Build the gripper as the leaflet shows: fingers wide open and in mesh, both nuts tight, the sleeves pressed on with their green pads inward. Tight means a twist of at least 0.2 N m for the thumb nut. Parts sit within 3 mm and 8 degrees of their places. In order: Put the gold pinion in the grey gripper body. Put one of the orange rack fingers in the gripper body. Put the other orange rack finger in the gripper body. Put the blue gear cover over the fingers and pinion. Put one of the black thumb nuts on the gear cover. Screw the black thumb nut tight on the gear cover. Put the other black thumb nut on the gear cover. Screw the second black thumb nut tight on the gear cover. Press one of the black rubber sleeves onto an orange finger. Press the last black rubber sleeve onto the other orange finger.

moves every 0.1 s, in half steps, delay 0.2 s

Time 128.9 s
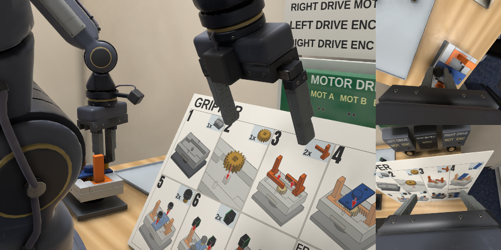C512 R526527373533591526562500421110e463445299 L455570470501600500441500419025e406451460

L499498498500586500500
L497498499500584500500
L497498499500584500500
L499498498500584500500
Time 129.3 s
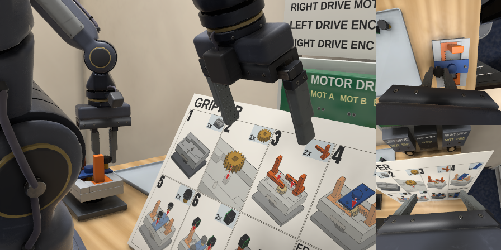C512 R526527373533591526562500421110e463445299 L455570470500600500406500466025e404453462

L499498498500584500500
L499498498500584500500
L499498498500586500500
L497498499500584500500
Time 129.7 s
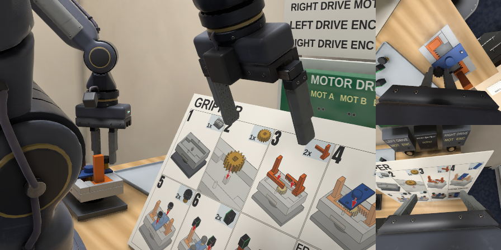C512 R526527373533591526562500421110e463445299 L455570470500600499403500524025e402454465

L497498499500584500500
L497498499500586500500
L497498499500566500500
L497498499500534500500
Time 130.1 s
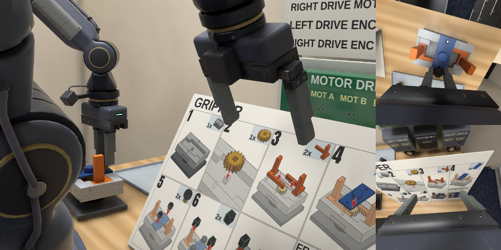C512 R526527373533591526562500421110e463445299 L455570470500600499434500575025e400456467

hold
hold
L497498499500500500515
L497498499500500500514
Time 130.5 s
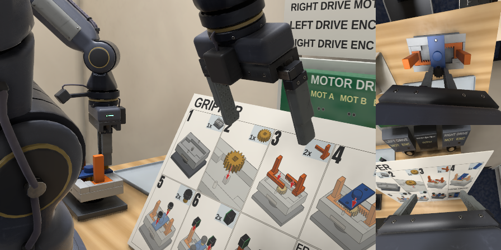C512 R526527373533591526562500421110e463445299 L455570470500600500459500591025e399457469

hold
hold
hold
hold
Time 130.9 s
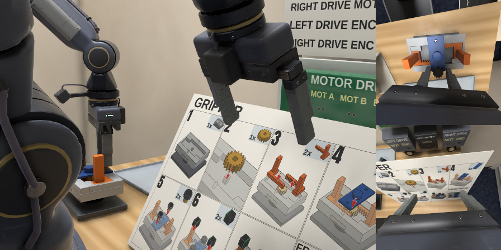C512 R526527373533591526562500421110e463445299 L455570470500600499459500591039e399457468

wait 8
L499500498500486500500
L499500498500462500500
L499498498500442500500
L499498498502436499500
L500498500502434499500
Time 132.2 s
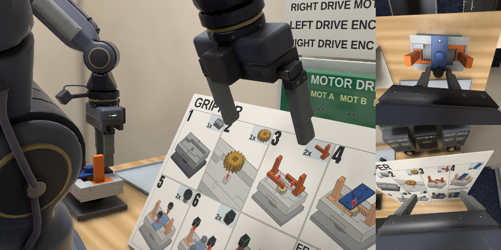C512 R526527373533591526562500421110e463445299 L455570470499600499445500583039e399457468

L499498498500434500500
L499498498500434500500
L499500498500436500500
L499500498500434500500
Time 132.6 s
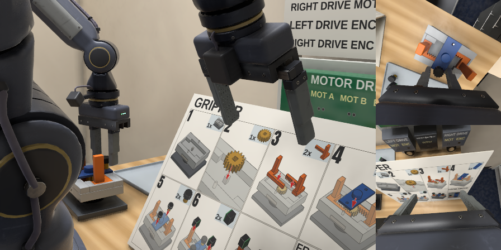C512 R526527373533591526562500421110e463445299 L455570470500600499413500549039e401455466

L497498499500436500500
L497498499500436500500
L497498499500434500500
L499498498500434500500
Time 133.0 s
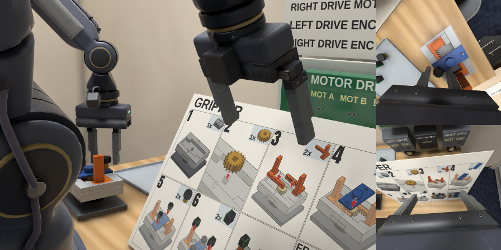C512 R526527373533591526562500421110e463445299 L455570470500600499400500505039e403454464

L499498498500436500500
L497500499500434500500
L497500499500436500500
L499498498500436500500
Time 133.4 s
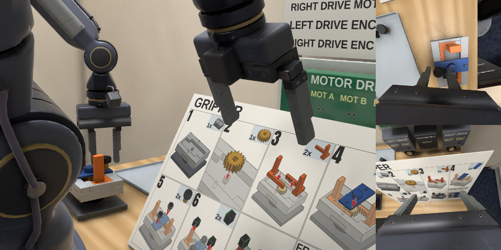C512 R526527373533591526562500421110e463445299 L455570469500600499409500459039e404453462

L499498498500434500500
L499498498500434500500
L497500499501434502500
L498500501501434502500
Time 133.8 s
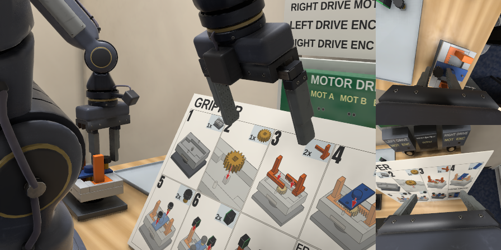C512 R526527373533591526562500421110e463445299 L455570469501600499436500423039e406451460

L498500501500434500500
L500498500502434499500
L497498499502436499500
L497498499500436500500
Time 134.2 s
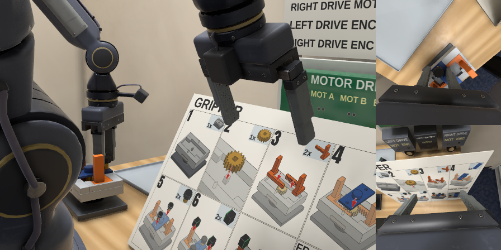C512 R526527373533591526562500421110e463445299 L455570470500600500478500402039e408450458

L497498499500436500500
L499498498500434500500
L499500498500448500500
L499500498500474500500
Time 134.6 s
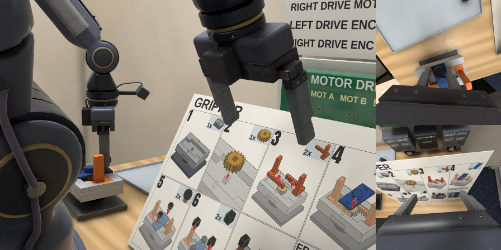C512 R526527373533591526562500421110e463445299 L455570470500600500524500403039e410449456

hold
hold
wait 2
L498498501
hold
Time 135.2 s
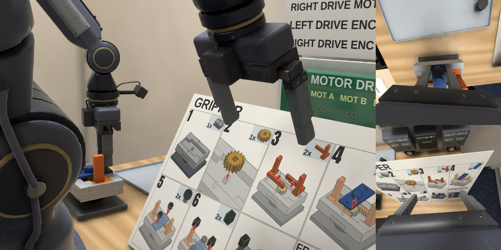C512 R526527373533591526562500421110e463445299 L455570469500600500541500409039e411449454

hold
hold
L499500498500500500493
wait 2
L499498498500500500504
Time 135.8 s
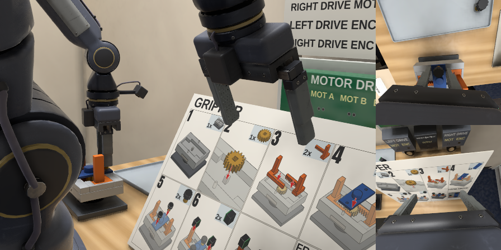C512 R526527373533591526562500421110e463445299 L455570470500600500541500409039e411449454

L497498499500500500493
hold
hold
L500500500499500498504
hold
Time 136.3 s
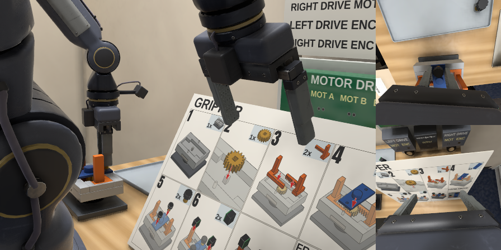C512 R526527373533591526562500421110e463445299 L455570470500600500541500409032e411449454

L500498500502500499493
hold
hold
L497500499500500500504
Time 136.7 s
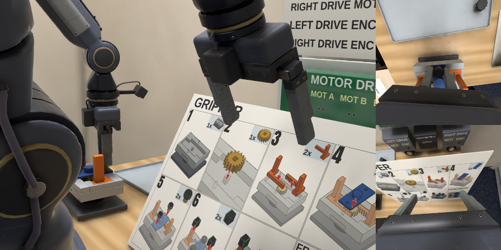C512 R526527373533591526562500421110e463445299 L456570470500600500541500409027e411449455

L497500499500500500504
hold
hold
hold
hold
hold
hold
L497498499
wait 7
L499498498
hold
hold
hold
L499498498500518500500
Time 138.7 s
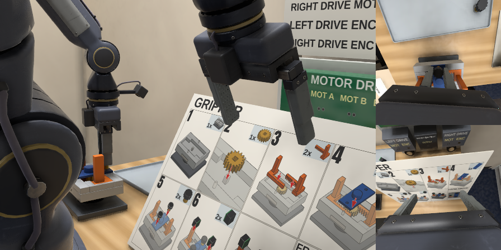C512 R526527373533591526562500421110e463445299 L456570470500600501541501409025e411449454

L499498498500550500500
L499498498500574500500
L499498498500582500500
L499498498498586501500
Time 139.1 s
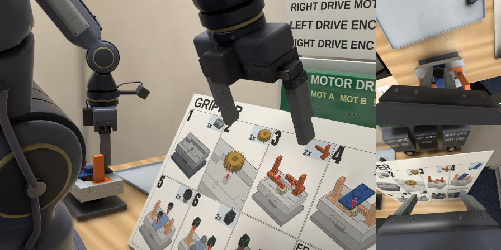C512 R526527373533591526562500421110e463445299 L456570470500600501519501402025e410449455

L499498498498586501500
L497498499500586500500
L497498499500584500500
L497498499500584500500
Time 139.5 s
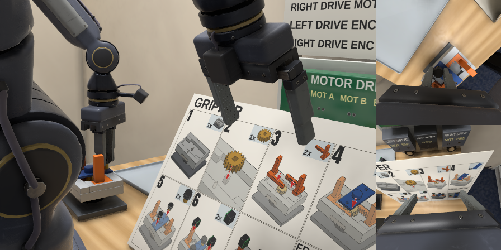C512 R526527373533591526562500421110e463445299 L456570469500600500460500408025e408450458

L497498499500586500500
L497498499500584500500
L497498499500586500500
L497498499500586500500
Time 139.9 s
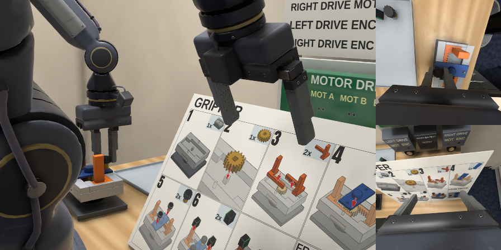C512 R526527373533591526562500421110e463445299 L456570469500600500420500440025e406452460

L497498499500584500500
L497498499500586500500
L497498499500568500500
L497498499500534500500
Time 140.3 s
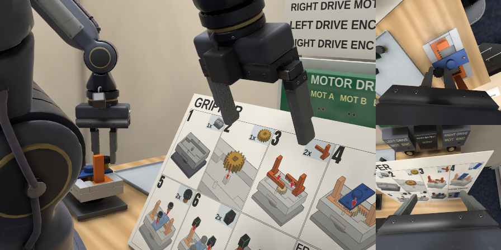C512 R526527373533591526562500421110e463445299 L455570469500600500400500505025e403453463

hold
hold
L499498498500500500514
hold
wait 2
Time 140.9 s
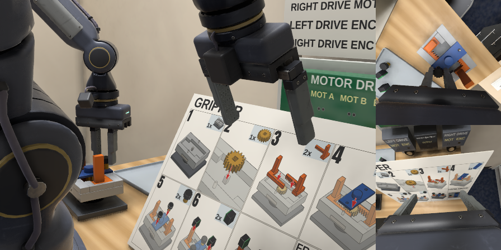C512 R526527373533591526562500421110e463445299 L455570469500600500404500527025e402454464

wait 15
L497500499500500500493
hold
hold
L499498498500500500504
L499498498500500500493
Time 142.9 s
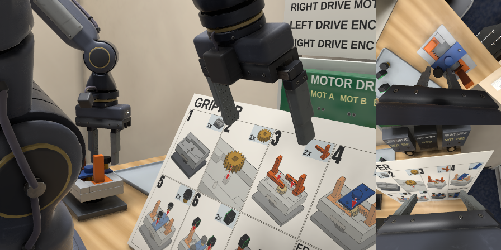C512 R526527373533591526562500421110e463445299 L455570469500600500404500527039e402454464

hold
hold
hold
L500498500499500498493
